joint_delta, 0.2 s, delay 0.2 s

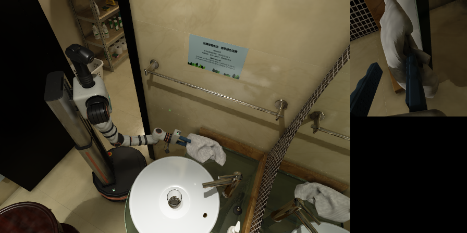R joints 1 -1 69 -92 -30 11, 530 -263 32, 82 -50 -29, -24 15 -96, 48. Torso joints 770. Camera 239 -904 1180, 20 60 -77, 95 -31 0

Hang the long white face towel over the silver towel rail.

R502500496498500503488
